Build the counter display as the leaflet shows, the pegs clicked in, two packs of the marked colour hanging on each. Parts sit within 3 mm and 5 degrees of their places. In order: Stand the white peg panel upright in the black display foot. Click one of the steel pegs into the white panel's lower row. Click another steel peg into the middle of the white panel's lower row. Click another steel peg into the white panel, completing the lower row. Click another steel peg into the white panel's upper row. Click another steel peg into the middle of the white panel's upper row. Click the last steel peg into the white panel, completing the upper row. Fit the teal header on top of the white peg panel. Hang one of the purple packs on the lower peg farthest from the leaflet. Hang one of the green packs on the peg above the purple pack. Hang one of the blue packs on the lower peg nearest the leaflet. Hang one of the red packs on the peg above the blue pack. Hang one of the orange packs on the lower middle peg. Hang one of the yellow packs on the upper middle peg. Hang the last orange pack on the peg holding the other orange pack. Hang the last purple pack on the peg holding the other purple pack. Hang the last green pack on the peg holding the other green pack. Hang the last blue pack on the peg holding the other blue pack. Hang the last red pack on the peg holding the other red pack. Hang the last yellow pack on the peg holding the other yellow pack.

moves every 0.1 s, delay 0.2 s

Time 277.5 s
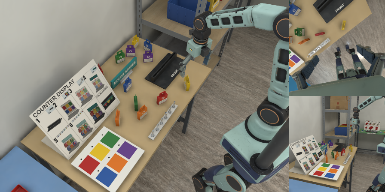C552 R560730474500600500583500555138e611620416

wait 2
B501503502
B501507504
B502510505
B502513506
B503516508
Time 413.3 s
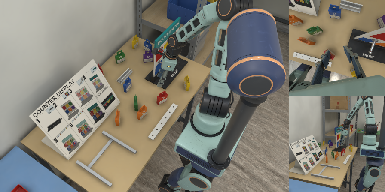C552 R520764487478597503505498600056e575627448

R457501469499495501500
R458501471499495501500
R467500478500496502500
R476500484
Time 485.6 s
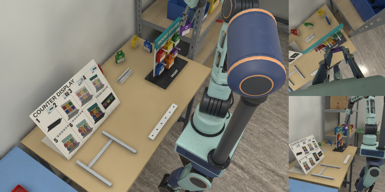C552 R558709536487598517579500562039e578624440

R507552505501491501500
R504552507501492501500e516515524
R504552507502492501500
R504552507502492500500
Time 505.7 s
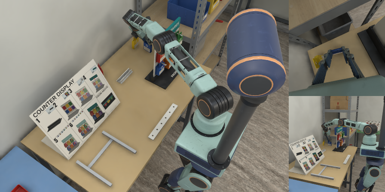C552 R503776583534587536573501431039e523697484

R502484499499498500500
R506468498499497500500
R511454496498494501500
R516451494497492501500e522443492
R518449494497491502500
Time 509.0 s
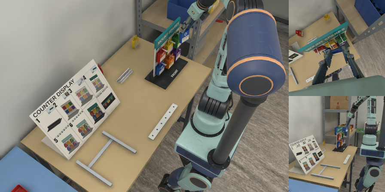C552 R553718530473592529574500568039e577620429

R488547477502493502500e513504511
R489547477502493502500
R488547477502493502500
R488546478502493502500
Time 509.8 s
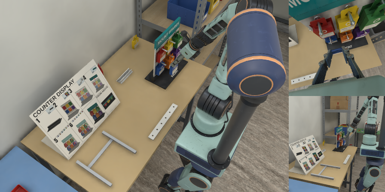C552 R543759511461588528558500582039e594629444

R497503499
hold
hold
hold
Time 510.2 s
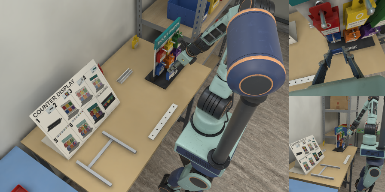C552 R540763510460587528556499583039e595631447

hold
hold
R492499507
R483499513
R481500513
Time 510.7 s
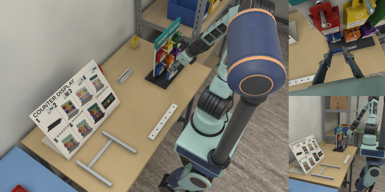C552 R540763510460587528556499583039e594631448

R484499511
R488500508
R491502507
R494502504
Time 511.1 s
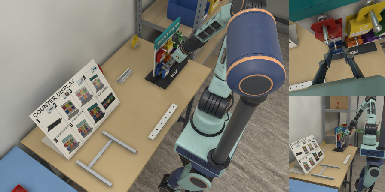C552 R532762516460588528556499583039e588631452

R498500501500500501500
hold
hold
hold
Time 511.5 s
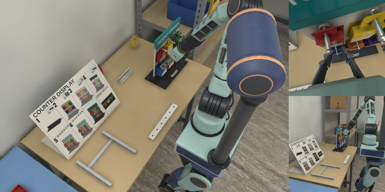C552 R530763517460587528556500583039e587632454

R500500500500500500515
R500500500500500500513
hold
hold
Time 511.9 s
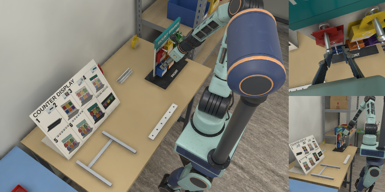C552 R530763517460587528556500583042e588632454

hold
hold
R510493490500499499500
R518486478500497499504
R512481465499493497500
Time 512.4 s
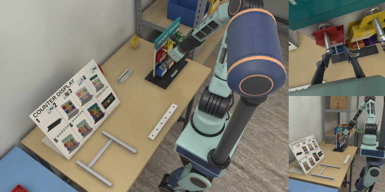C552 R530763517460587528556500583052e588632454

R498481457497488495500
R480483457496484493500
R469487461497482494500
R457493473497482496500
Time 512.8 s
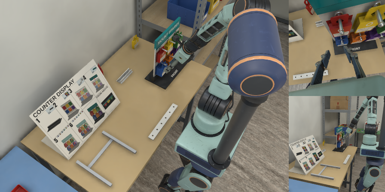C552 R534756503461589522547499588056e585624439

R448499483498483497500
R444503493499485498500
R443505498499486499500
R443506503499487500500
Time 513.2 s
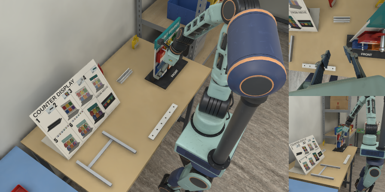C552 R514753490464593509521499598056e572623439

R445507507500488501500
R445507511500488502500
R446508515500488502500
R448509520500488502500
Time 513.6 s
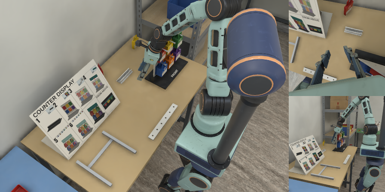C552 R490755492464593500501500600056e562630453

R450509524500487503500
R453508529500487504500
R455508533500488504500
R458508536500488505500
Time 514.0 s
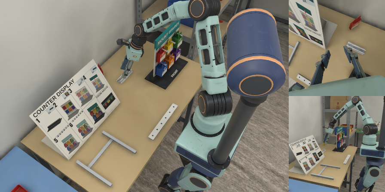C552 R467759501462592492482501598056e550645469

R461509538500489505500
R464509540500489505500
R466508539500490505500
R473506532500492504500
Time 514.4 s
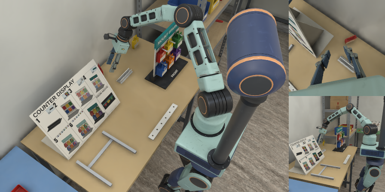C552 R449763517460590484464501593056e539667482

R480505524500494504500
R488502513500497503500
R496500505
hold
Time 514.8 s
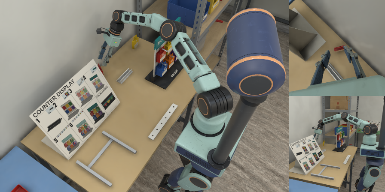C552 R438765529458588477453501588056e529687484

hold
R497508500
R495517500501501500500
R495520499
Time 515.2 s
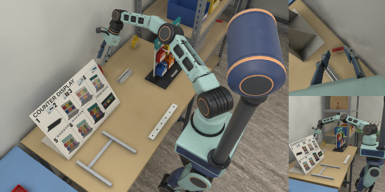C552 R438765529457588477453500588056e528687485

R496517498500501500500
R496515499
R497513499
R498507499
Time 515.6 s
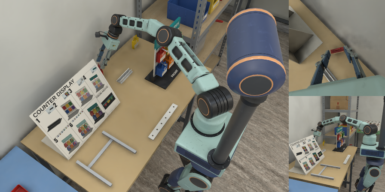C552 R436773529457588478454500589056e527692485

hold
R500500500
R500500501500500500478
hold
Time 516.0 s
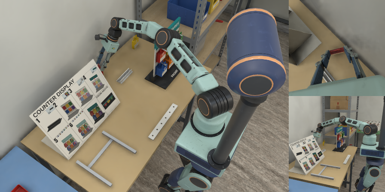C552 R435776528457588478454500589056e526693485

hold
R500500499
hold
hold
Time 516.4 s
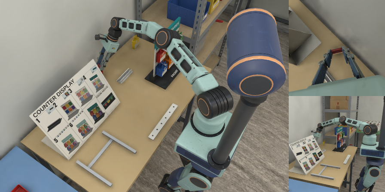C552 R435776529457588478454500589039e526693485

R500500500500500500492
hold
hold
hold
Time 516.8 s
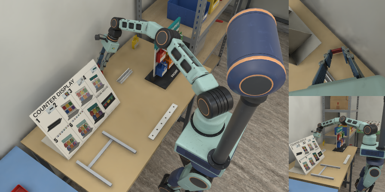C552 R435776528457588478454500589039e526693485

hold
R505488494501503499500
R512477487501505498500
R523473478501508496500
R529478469501510494500
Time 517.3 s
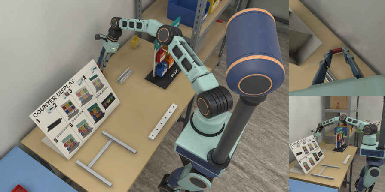C552 R437771526457588481458499591039e530683484

R534482466501512493500
R538484465501512492500
R542485467501512493500
R544486470500512495500
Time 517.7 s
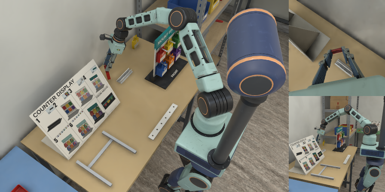C552 R452763512463592491475499597039e541655475

R547487473499512496500
R548487477499512496500
R548488479499512497500
R550488481499511498500
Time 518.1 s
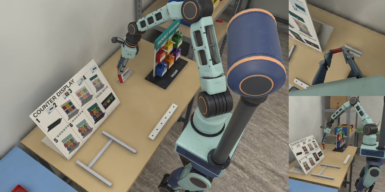C552 R472757501466594499494499600039e551637460

R550488483499511499500
R551488486499511500500
R552488489499512500500
R551487494499512501500
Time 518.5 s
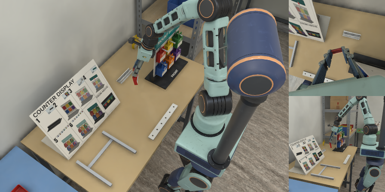C552 R494752494467594506512498599039e562626445

R551486500500513502500
R551485506500513503500
R550485513501513504500
R547484521502513505500
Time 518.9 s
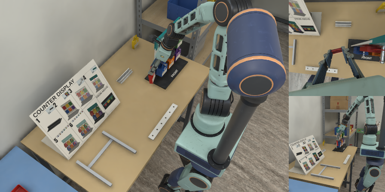C552 R517746493466593513531499595039e570620429

R543484527502514505500
R539485529503513505500
R528488527503510504500
R516492523502508504500
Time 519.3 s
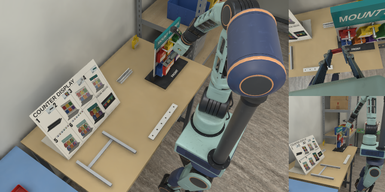C552 R536739504462589523550499587039e572618423

R507497514
R502499505
hold
hold
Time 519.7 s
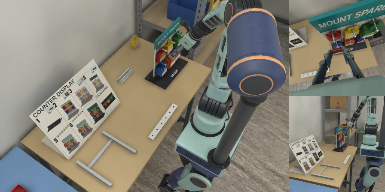C552 R540737510460588527556500583039e574619425

hold
hold
hold
R491499506
R483498512
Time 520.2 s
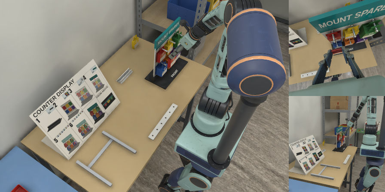C552 R540737510460588527556500583039e574619425

R481499514
R484500511501501501500
R488500509
R490501506
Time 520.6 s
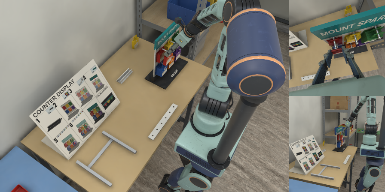C552 R534736515461588527556500583039e574620428

R494501504
hold
R500500500
hold
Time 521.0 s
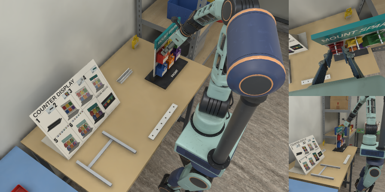C552 R530736517460587528556499583039e574620431

R500500500500499500514
R500500500500499500513
hold
hold
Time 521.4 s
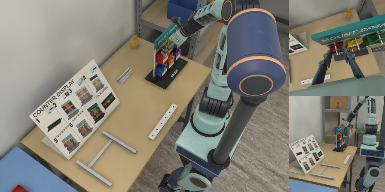C552 R530736517460587528556499583052e575620432

hold
hold
R509496494
R516491489
R518489488
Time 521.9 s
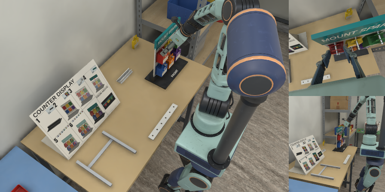C552 R531736516460587527556500583052e574620430

R514493490
R508497495
hold
hold
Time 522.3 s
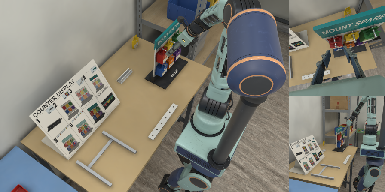C552 R537733512460587528556499583052e573618424

hold
B500498500
B500492500
R500500500 B500483500
B500476500
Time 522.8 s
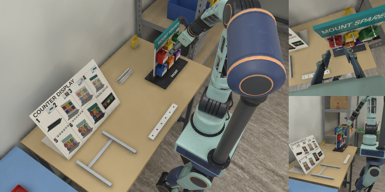C552 R538733512460587528556499583052e574618425

B500472500
B500471500
B500474500
B500480501
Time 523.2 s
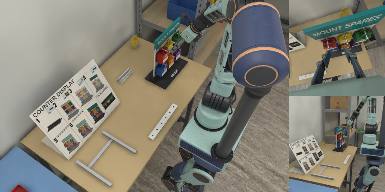C552 R543733521460587528556499583052e580618434

B500487501
hold
hold
hold
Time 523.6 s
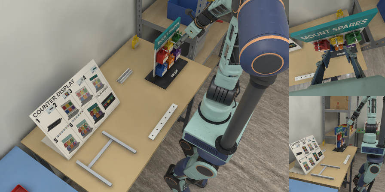C552 R548733528460587527556500583052e584618440

hold
hold
hold
R496486504499500498500
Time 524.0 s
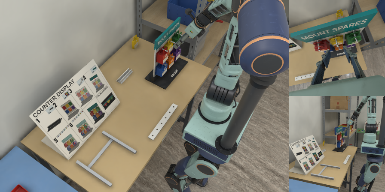C552 R547733528460587528556499583052e583618439

R491472508498499496500
R487461512497499495500
R486455513496499495504
R485453515496499494500
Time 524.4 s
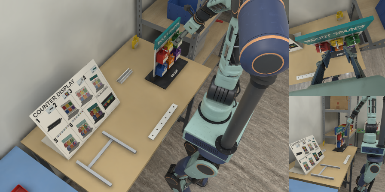C552 R545725530463589525555499584052e581618437

R482455516496499494500
R475460520495498494500
R470469524495498494500
R465489527496498495500
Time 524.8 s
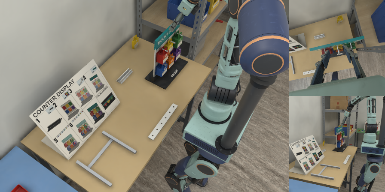C552 R538704536471594520554499584056e580619443

R461508527498498496500
R462525524499498498500e492519544
R467534521
R470540520501499501500
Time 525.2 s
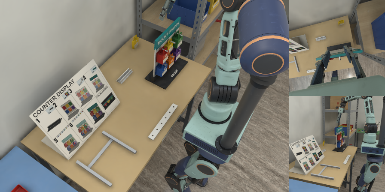C552 R523701547479597514551499586056e577626463

R472541520
R474542521502499502500
R476542523502498503500
R478541525503498504500
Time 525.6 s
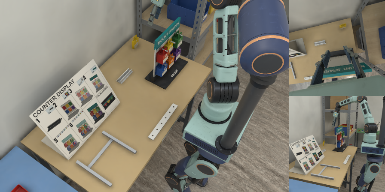C552 R510718556478597513550499586056e572636477

R479542527503499505500
R481541528503499505500
R483541529504499506500
R485542531504499507500
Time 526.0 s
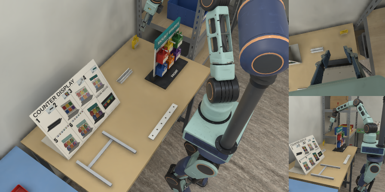C552 R500736567473595515548500587056e567648489

R487540532504499507500
R487539533505500507500
R488537531505500507500
R491529525504499506500
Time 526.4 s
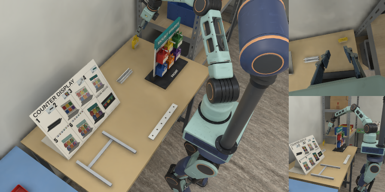C552 R494753581465592519547500588056e565664500

R494521518503499505500
R497511510
hold
hold
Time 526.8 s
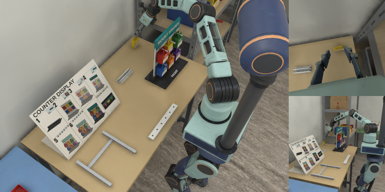C552 R490764590458588522546500589056e564674505

hold
R498509503501501500500
R496518505
R495521505500501500500
